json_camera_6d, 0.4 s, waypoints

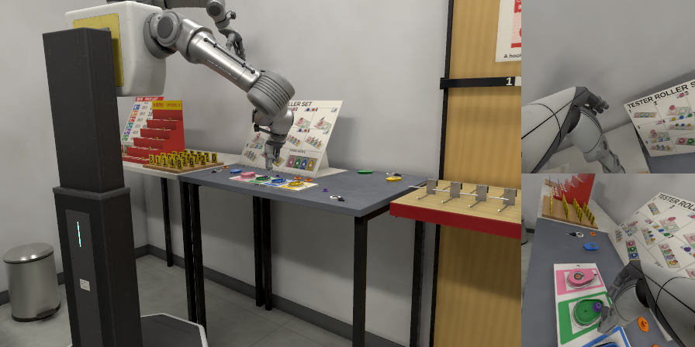R 29 -18 1615, -12 98 18, -6 -19 98, 10, tips 17 32 122, 18 70 124, 7 47 80, -11 44 71. L -116 -526 1895, 2 98 19, -51 18 -84, 104, tips 9 10 133, 25 -112 135, 7 -113 135, -11 -113 131. Base. Camera 1196, -3 -98 -19
{"right": {"position": [0.029, -0.018, 1.615], "rotation": [-0.991, -0.103, -0.082, -0.061, -0.193, 0.979], "gripper": 0.010, "thumb": [0.017, 0.032, 0.122], "index": [0.018, 0.070, 0.124], "middle": [0.007, 0.047, 0.080], "ring": [-0.011, 0.044, 0.071]}, "left": {"position": [-0.116, -0.526, 1.895], "rotation": [0.859, 0.078, -0.506, -0.511, 0.178, -0.841], "gripper": 0.104, "thumb": [0.009, 0.010, 0.133], "index": [0.025, -0.112, 0.135], "middle": [0.007, -0.113, 0.135], "ring": [-0.011, -0.113, 0.131]}, "base": [0.000, 0.000, 0.000]}

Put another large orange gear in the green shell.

{"right": {"position": [0.014, -0.033, 1.638], "rotation": [-0.991, -0.103, -0.082, -0.061, -0.193, 0.979], "gripper": 0.022, "thumb": [0.016, 0.024, 0.122], "index": [0.017, 0.078, 0.124], "middle": [0.007, 0.047, 0.080], "ring": [-0.011, 0.043, 0.071]}, "left": {"position": [-0.117, -0.526, 1.895], "rotation": [0.859, 0.077, -0.506, -0.511, 0.179, -0.841], "gripper": 0.104, "thumb": [0.009, 0.010, 0.133], "index": [0.025, -0.112, 0.135], "middle": [0.007, -0.113, 0.135], "ring": [-0.011, -0.113, 0.131]}, "base": [0.000, 0.000, 0.000]}
